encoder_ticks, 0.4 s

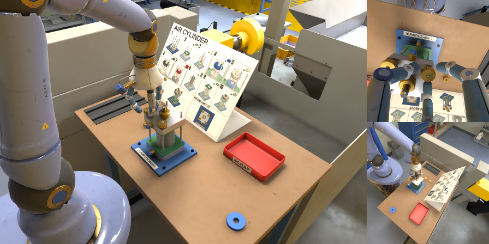R joints -6 4 10 118 -1 58 -48, 401 99 164, 0 0 -100, 42 91 0, 35, tips 0 -26 146, 22 13 147, -22 12 146. Torso joints 514. Base. Camera 1 -407 646, 57 52 -64, 69 -72 3
1978,2099,2167,3387,2037,2708,1501,35,0,-26,146,22,13,147,-22,12,146,514,0,0,2048

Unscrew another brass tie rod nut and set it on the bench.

1965,2097,2153,3387,2038,2709,1794,36,0,-26,146,23,13,146,-22,12,146,514,0,0,2048
